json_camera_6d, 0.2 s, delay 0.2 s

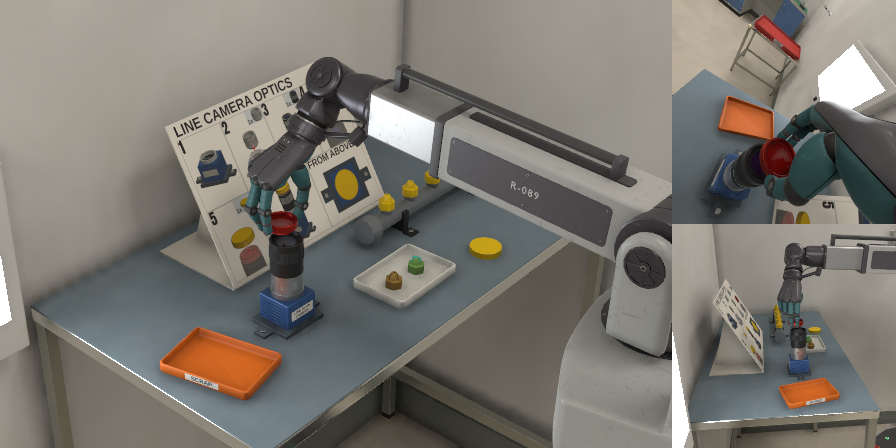R -88 -6 1763, -2 86 51, -80 29 -52, 45, tips 14 15 122, 24 76 123, 6 75 123, -8 29 64, -17 31 57. Camera 1079, 1 -86 -51
{"arm": {"position": [-0.088, -0.006, 1.763], "rotation": [0.596, 0.418, -0.685, -0.803, 0.291, -0.521], "gripper": 0.045, "thumb": [0.014, 0.015, 0.122], "index": [0.024, 0.076, 0.123], "middle": [0.006, 0.075, 0.123], "ring": [-0.008, 0.029, 0.064], "little": [-0.017, 0.031, 0.057]}}

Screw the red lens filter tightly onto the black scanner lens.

{"arm": {"position": [-0.078, 0.002, 1.762], "rotation": [0.632, 0.398, -0.664, -0.775, 0.315, -0.549], "gripper": 0.031, "thumb": [0.015, 0.028, 0.119], "index": [0.023, 0.068, 0.122], "middle": [0.006, 0.067, 0.121], "ring": [-0.009, 0.029, 0.063], "little": [-0.017, 0.031, 0.057]}}
